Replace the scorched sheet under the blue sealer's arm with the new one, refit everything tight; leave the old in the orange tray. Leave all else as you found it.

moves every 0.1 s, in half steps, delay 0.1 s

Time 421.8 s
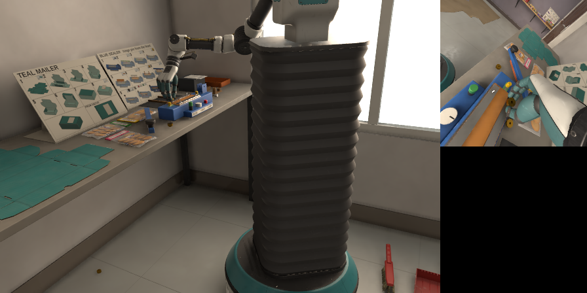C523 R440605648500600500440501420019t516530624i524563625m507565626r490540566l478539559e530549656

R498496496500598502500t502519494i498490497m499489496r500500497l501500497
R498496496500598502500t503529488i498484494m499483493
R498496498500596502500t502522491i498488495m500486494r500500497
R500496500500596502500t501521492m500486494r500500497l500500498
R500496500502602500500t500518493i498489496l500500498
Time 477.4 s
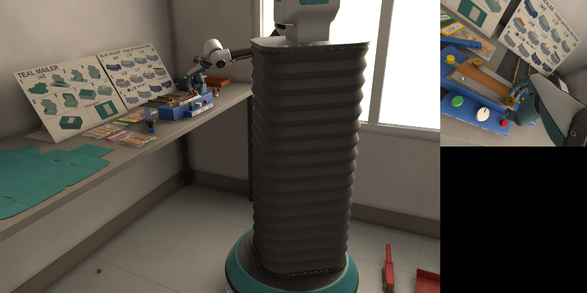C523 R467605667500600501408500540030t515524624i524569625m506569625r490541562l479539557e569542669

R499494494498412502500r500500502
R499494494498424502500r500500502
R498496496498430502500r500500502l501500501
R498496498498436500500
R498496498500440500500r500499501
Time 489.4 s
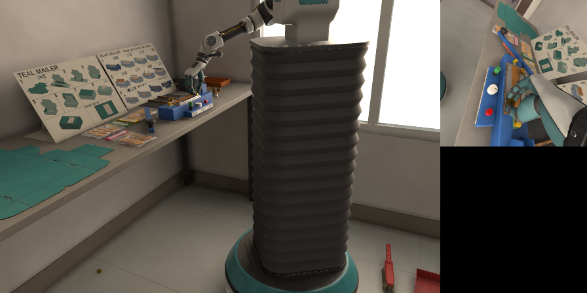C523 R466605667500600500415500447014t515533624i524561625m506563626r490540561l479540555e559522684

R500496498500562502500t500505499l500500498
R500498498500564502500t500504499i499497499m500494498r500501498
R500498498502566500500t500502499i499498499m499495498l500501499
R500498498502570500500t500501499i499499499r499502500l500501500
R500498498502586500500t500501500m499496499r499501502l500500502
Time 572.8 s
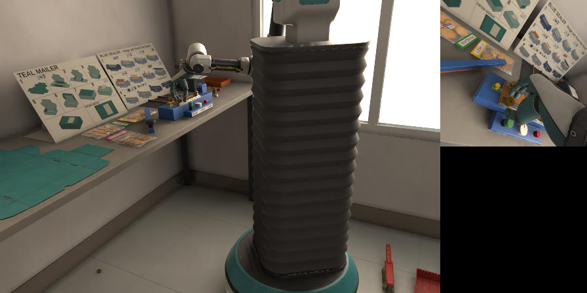C523 R451606641501600501410500543030t515524625i524569626m506570626r491540564l479540557e553565629

R500496496498390502500r500500502l500500502
R500496496498392502500
R500494496498396502500
R498494496498398502500
R498494496498398500500
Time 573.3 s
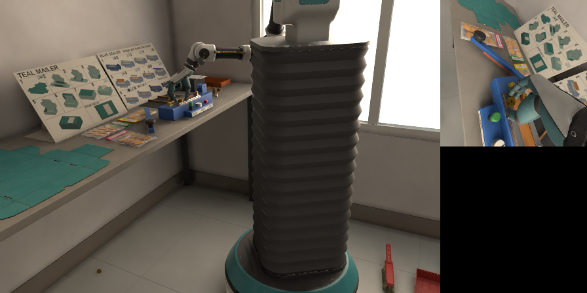C523 R451606641500600501410501456030t515524625i524569626m506570626r491540566l478540559e551555654

R498494498498398500500
R498494498498396500500
R498494496496392500500
R498494496496390500500t500505499i500497499m500497499
R499494494496386500500t501519495i499490498m500490497r500501498l501500499
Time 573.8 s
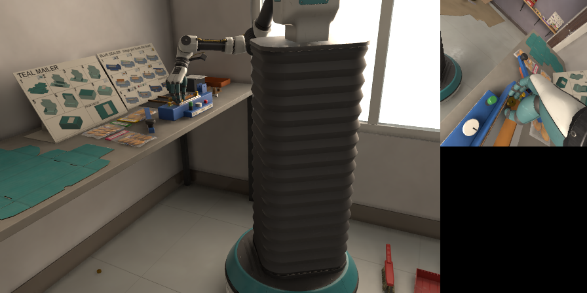C523 R451606641500600501478501402029t515525624i524569625m506569626r491540566l478540559e531550655

R501494494t500505500i500495500m500494500r500501500l500499501
R501494494498514500500t500501501i500497501m500496501
R502494496500582500500t499506499i500499500m500499500
R506494499500606502500t502525490i499489496m500490495r499500498l500501498
R504494498500608502500t504533485i498485494m499485492r499500497l501501497
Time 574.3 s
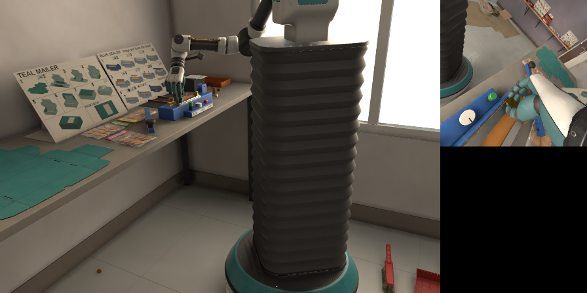C523 R451606641501600501465501406015t514533623i524563625m506563625r490541565l478539559e535550657

R501494494498606502500t505524489i498488495m499487493
R501494494500602502500t505522492i497487496m499485494r500500497l501501497
R499494494500600502500t505519493i498488496m500487495r500500497
R498494496500602502500t505517495i498490497m500489496l500500498
R498494498502602502500t505514496i499492498m501492497r500501497l500500498
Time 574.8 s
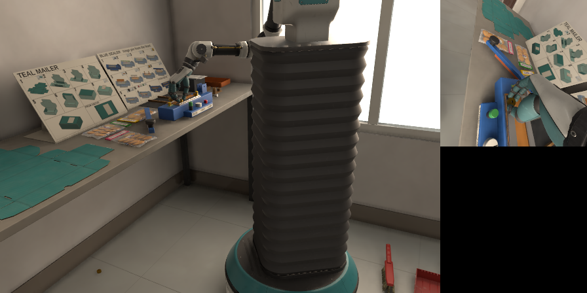C523 R451606641501600499405501468013t513534623i524561625m505562625r490541561l479540555e553556652

R498494498502604502500t506510497i498495499m501494498l500500498
R498496498502608500500t507507498i498497499m500496499r500501497l500501498
R500496496502612500500t507504499i499497499m500497499r500501497l500501498
R500496496502614500500t507503499i499497499m500499499r500501498
R498498496502616500500t503502500i499497499r500501500l501500500
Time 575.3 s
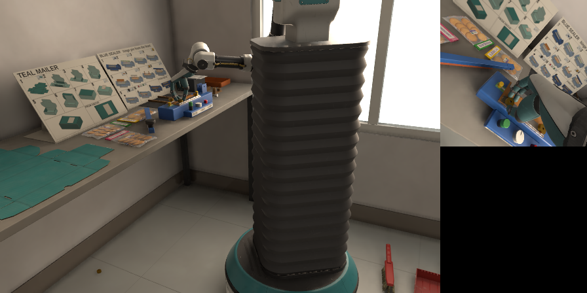C523 R451605641500600500418500557015t516532624i524564625m506561625r490542557l478541552e552566626

R498500496502616498500t502503500i499495499r500500502
R498500496502616498500t503508498i499495498m500498499r500500501l500500501
R498500498500616498500t501504499i500498499m500499500
R500500498500616498500t499500499i500501500m500501500r500500499l500500499
R500498498502588498500t501498500i500503501m500503501l500500499
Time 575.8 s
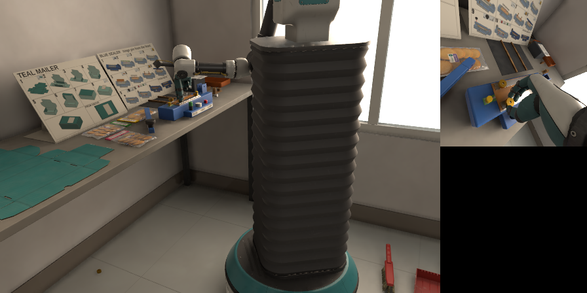C523 R451605641500600500502500600016t513531624i524562625m507562624r490542558l478541553e531564610

R500496498502544498500m500502500r500500499
Ri500502500
hold
R502498498500500500500
hold
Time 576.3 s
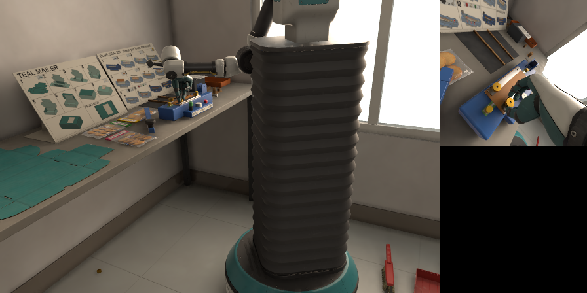C523 R451605641500600501522499598021t515529624i524565625m507563624r490542557l478541552e526562609

hold
R500498498498456500500t500497499i500504500m500504500r500500501l500500501
R500498498498412500500t500496499m500505500r500498503l501498503
R504496500500388500500t500496500m500505501r500499506
R504494500502384502500r500499505l501499503
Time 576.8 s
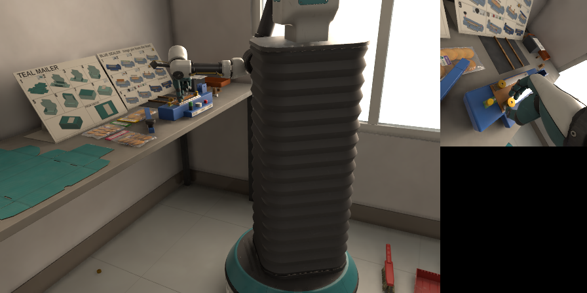C523 R451606641501600500476501597028t515526623i524569625m507568625r490540560l478539554e537565612

R504496498500384502500r500499503l500500502
R502496498500384502500r500500502l500500502
R500496498500384502500r500500502
R498496498500384502500r500500502l500500502
R498496498500388502500r500500502
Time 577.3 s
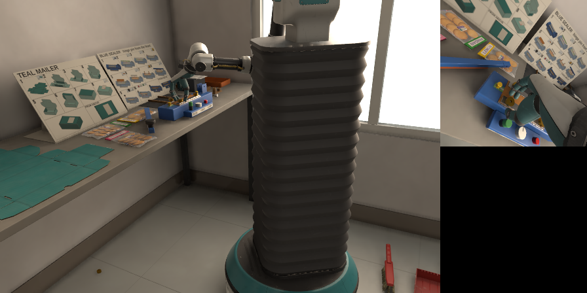C523 R451606641501600501406500533029t515525624i524569625m507569625r490540564l478539557e554564632

R500496498498392502500l500500502
R500496496498396500500
R500494498498398500500l501500501
R498494498498398500500
R498494498498398502500
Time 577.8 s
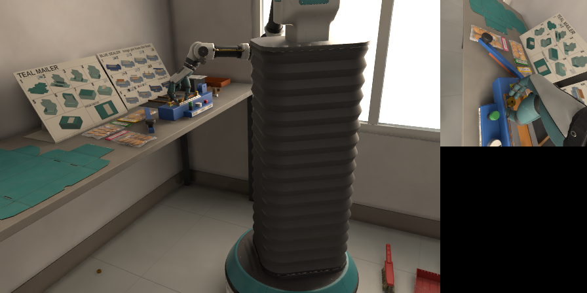C523 R451606641501600501415501447029t515525624i524569625m507569625r490540566l479539559e550553656

R498496498498398500500
R500494498498396500500
R500494498498392500500t500504500i500495500m500496500
R498494498498388500500
R498494496498404498500m500495500
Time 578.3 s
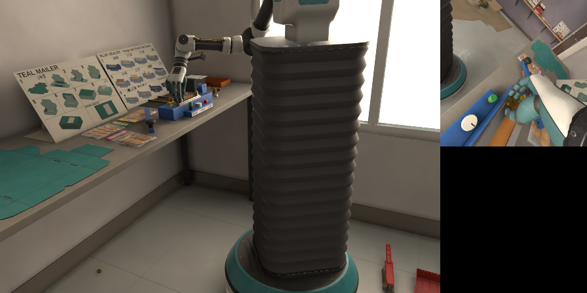C523 R451606641499600501489501401024t515527624i524566625m507566625r490540566l479539559e528550653

R500494496498480498500t500503500i500496500m500496500
R502496496500558498500t500503500
R506496501500602500500t500503499m500498499
R506494499498610502500t501515496i499493498m499492497r500500498l500500498
R502494498498606502500t503525491i498488496m499487494r500500497
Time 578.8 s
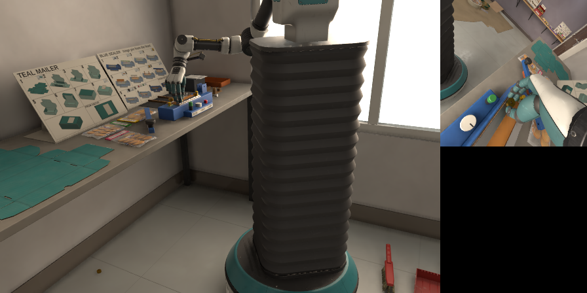C523 R451606641500600500454500411016t515532623i524562625m506564625r490540566l479539559e538550658

R500496496500602502500l500500497
R498496496500602502500t505521493i498488496m500486495r500500497
R498496498500600502500t507517494i498490496m500488495r500500497l501501498
R498498500500602500500t508513496i498494498m499490496l501501498
R498502502502604500500t506507498i499499500m499491497r500500497l501501498
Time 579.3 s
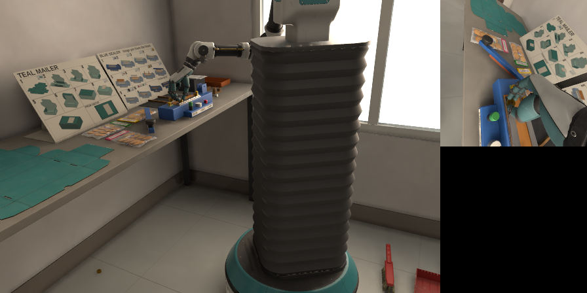C523 R451604640500600499403499478005t513539622i523556623m507562625r490540561l479540555e554557650

R500506502502606498500t502501501m499494499l500500498
R502506500502610498500t502499501i500501501m500497499r500501497l500500498
R502508498500614498500t502498501i500502501m500498499
R502508496500616498500t502497501i500502501r499502500
R502508496500616496500t502496501m500500501l500500501
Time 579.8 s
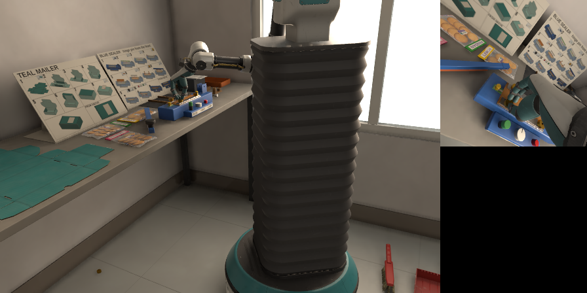C523 R451604641498600499425499566005t514537623i523556624m506559624r490541558l479540553e550566623

R502508496500616496500r500500503l500500502
R501508494500616496500t501496501i501504501m500501500
R501508494500616496500t502494501i501506501m500504500l500500502
R501508494500604496500t502490502i501510501m500508500r500500502l500500503
R500506496500564496500t503487502i500509500m500510500l500500503
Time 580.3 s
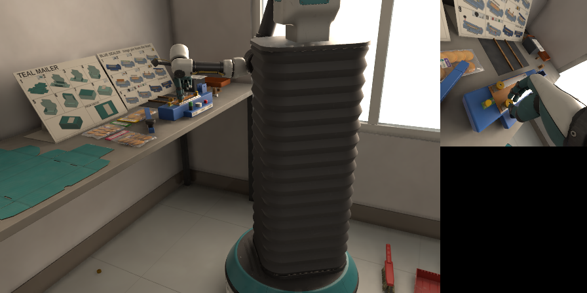C523 R451604641499600500512500599011t511537622i524563625m506562625r490541561l478540555e529563610

Rt504486503i500507500m500507500r500500502l500500502
Rt504486502r500500502l500500502
Rt503492501
Rt500499500r500500502
Rt499502500l500499501
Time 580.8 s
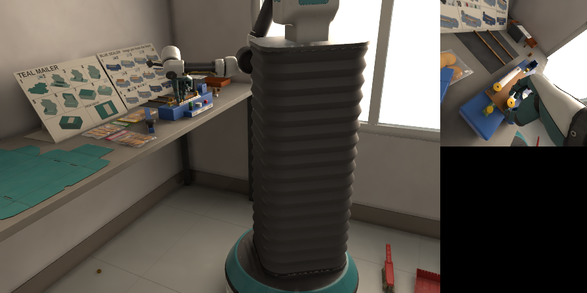C523 R451605641500600500522500598033t516521625i524569625m506569625r490541564l478540559e525562609

hold
R504498496r500499501
Rt500501500l501500500
hold
hold
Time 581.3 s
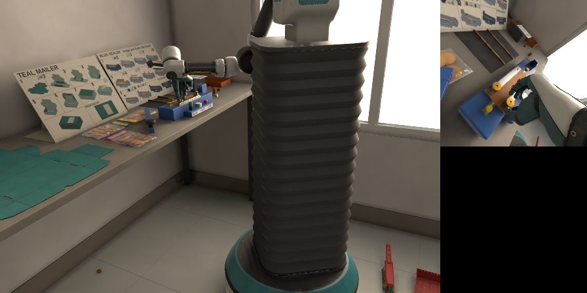C523 R451606641500600500522500598030t515524624i524570625m506569625r490540566l479539559e526562609

R500478498
R500460498500496500500m500501500
R502454496500484500500
R505464492500474500500
R507476489500462500500
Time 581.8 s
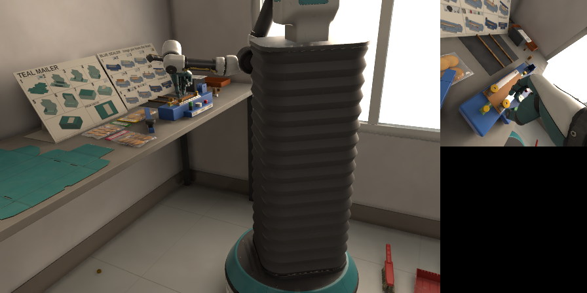C523 R451599640500600500512500599031t515524624i524570625m507570625r490540566l479539559e528562609

R507486487500452500500
R507490485500438500500
R508490483500424500500
R508488481500414502500
R510486479500408502500
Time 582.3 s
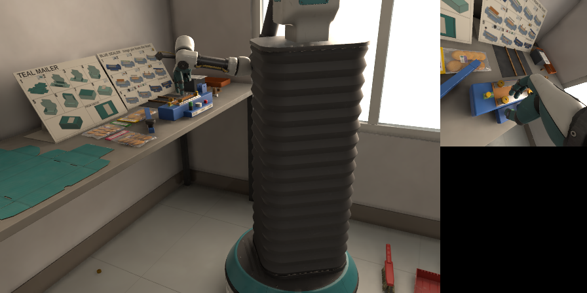C523 R453596637501600500457500590031t515524624i524570625m506570625r490540566l479539559e542566610

R510486477500406502500
R508486477500408500500
R508488481500416500500
R506490482500426502500
R505492484500440502500
